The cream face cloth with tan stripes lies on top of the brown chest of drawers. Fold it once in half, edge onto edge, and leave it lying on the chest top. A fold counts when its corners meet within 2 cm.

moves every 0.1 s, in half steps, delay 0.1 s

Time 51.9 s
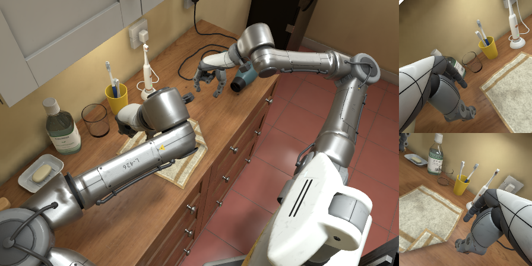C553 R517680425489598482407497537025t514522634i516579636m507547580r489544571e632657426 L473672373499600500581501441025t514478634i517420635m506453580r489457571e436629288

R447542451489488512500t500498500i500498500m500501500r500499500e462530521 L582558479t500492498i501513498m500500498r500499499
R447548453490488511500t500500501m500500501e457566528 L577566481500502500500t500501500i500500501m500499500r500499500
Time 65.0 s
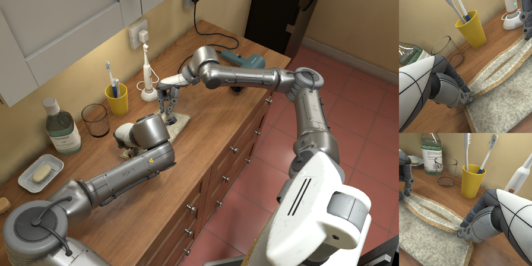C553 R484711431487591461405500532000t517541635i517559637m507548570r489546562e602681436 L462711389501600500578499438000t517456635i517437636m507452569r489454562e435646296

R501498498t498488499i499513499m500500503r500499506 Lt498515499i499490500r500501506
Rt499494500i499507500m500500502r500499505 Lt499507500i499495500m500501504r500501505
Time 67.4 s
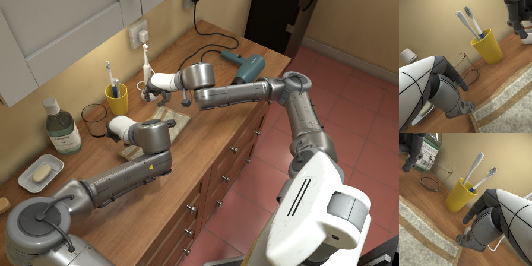C553 R474703436476596513409473530013t515530634i517572635m507547580r489543571e594685437 L452703394476596514575527439014t515470634i517428635m507453580r489457572e436642297

L502492496
hold
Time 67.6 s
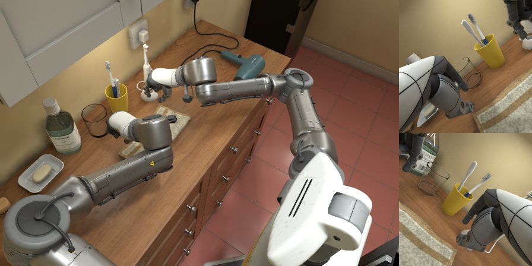C553 R475699436476596514409473530013t515530634i517572635m507547580r489543571e594683437 L453699394476596514575527439014t515470634i517428635m507453580r489457572e437640297

hold
hold
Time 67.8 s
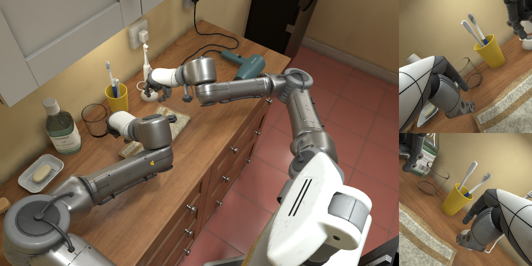C553 R475699436476596513409473530013t515530634i517572635m507547580r489543571e594683437 L453699394476596514575527439014t515470634i517428635m507453580r489457572e437640296

R519462494t500497500i500502500 L513462482t500502500i500498500
R540428491t499494500i500506500 L528430467t499506500i500494500
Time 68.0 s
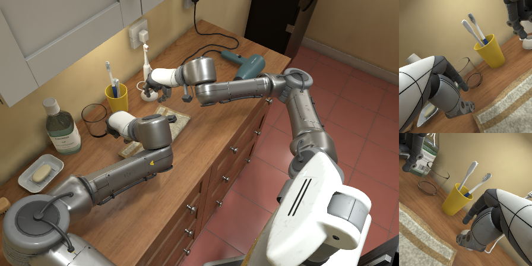C553 R475699436476596513409473530013t515530634i517572635m507547580r489543571e594683437 L452699394476596514575527439014t515470634i517428635m507453580r489457572e437640296

R571422493t499491500i500509500 L544422444t499509500i500491500e502446474
R591440497t498490500i499510500 L552440423t498510500i499490500e500450469
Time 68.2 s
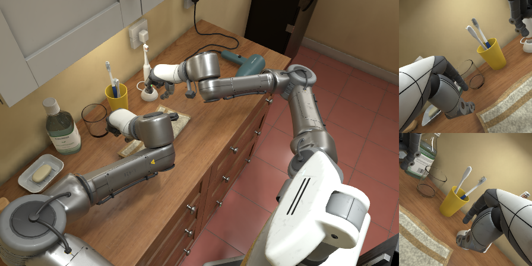C553 R478692435476596513409472530017t515527634i517574635m507547580r489543571e597678438 L455692391476596514575527439017t515473634i517426635m507453580r489457572e437636294

R602458502t498489500i499510500 L553458413t498510500i499490500e497460465
R597474507t498489500i500511500 L547474412t499510500i500490500
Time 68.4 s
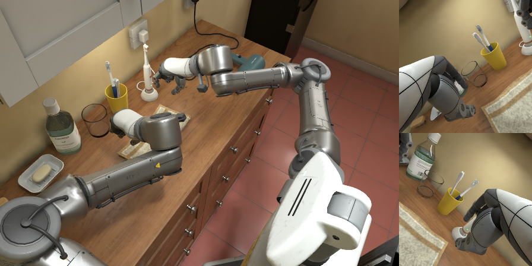C553 R488686435475596514409472530027t514521634i516581635m507547580r489543571e607670436 L460686384476596514575528439027t514479634i516419635m507453580r489457572e437630291

R579486508t498489500i500511500e599406454 L535486426t498511499i500489500
R555492506t498490500i500511500 L523492446t498511499i500489500
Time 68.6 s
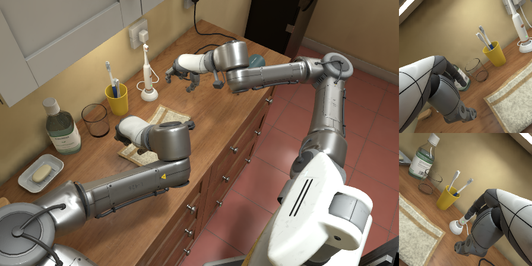C553 R498683436475596514409472530037t513514634i516588635m507547580r489543571e620661432 L465683375476596515575528439037t513485634i516413635m507453580r489457572e436627287

R529496501t498490500i500510500 L513496471t498511500i500489500
Rt498490500i500510500 Lt498511500i500490500
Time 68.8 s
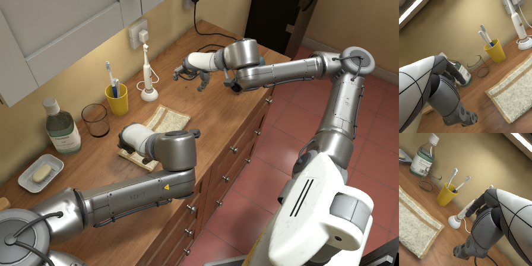C553 R504682437475596514409472530048t511507634i516596635m507547580r489543571e628651427 L468682369476596515575528440047t512493634i516405635m507453580r489457572e435625284

Rt498489500i500510500 Lt498510500i500490500
Rt498490499i500510499 Lt498510499i500490499
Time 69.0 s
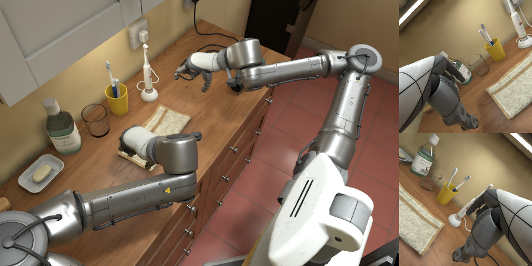C553 R505682436475596513409472530056t511502634i516601635m507547580r489543571e630649426 L468682368476596514575527439056t511498634i516400635m507453580r489457572e435625284

hold
hold
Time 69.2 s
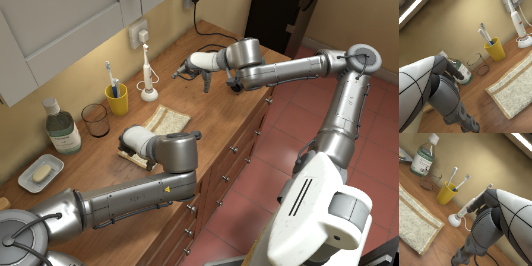C553 R505682437476596513409473530069t509493634i516610635m507547580r489543571e629649426 L468682368476596514575527439069t509507634i516390635m507453580r489457572e435625284

R504496496
L502498496
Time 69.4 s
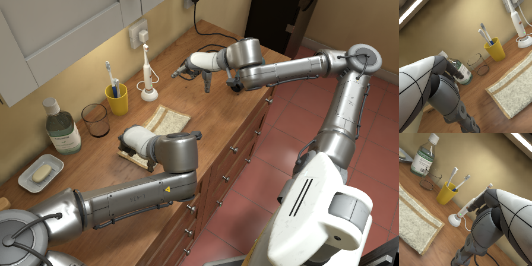C553 R505682437476596513409473530073t509490633i516612634m507547580r489543571e630649426 L468682368476596514575527439073t509510633i516389635m507453580r489457572e435625284

hold
R504498497
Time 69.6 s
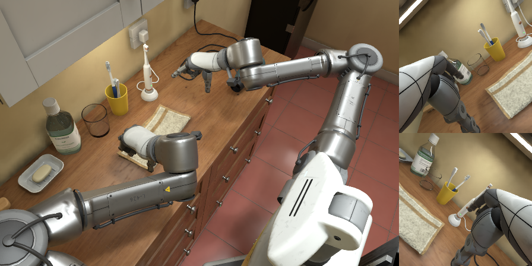C553 R506682437476596513409473530073t509490633i516612634m507547580r489543571e630648426 L469682368476596514575527439073t509510633i516389635m507453580r489457572e435625284

hold
hold
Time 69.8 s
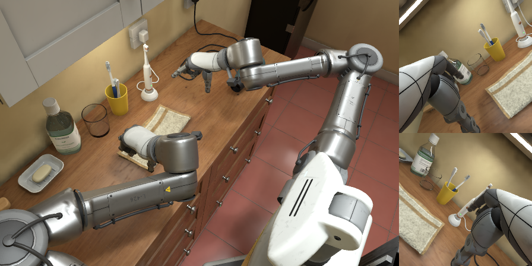C553 R506682437476596513409473530073t509490633i516612634m507547580r489543571e630648426 L469682368476596514575527439073t509510633i516389635m507453580r489457572e436625284

hold
hold
